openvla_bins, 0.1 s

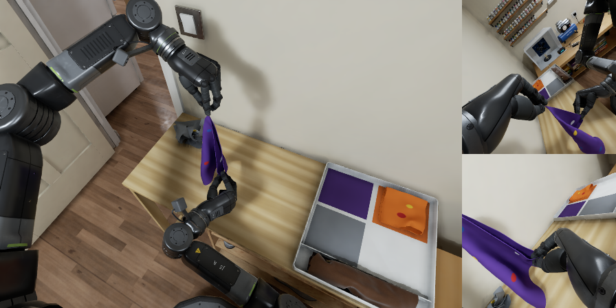R -26 68 740, -1 -63 77, 100 -4 -3, 0, tips 14 40 125, 24 49 125, 7 52 126, -10 40 64, -21 39 57. L -51 -108 592, 26 67 69, -79 -26 56, 0, tips 12 -40 125, 24 -48 125, 6 -48 125, -10 -43 56, -22 -42 51. Base. Camera 1613, -5 -58 -81

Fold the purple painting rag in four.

128 128 128 128 128 128 0 128 128 128 128 128 128 128 128 128 128 128 127 128 128 127 128 128 128 128 128 128 0 128 128 128 128 128 128 128 128 128 128 128 128 128 128 128 128 128 128
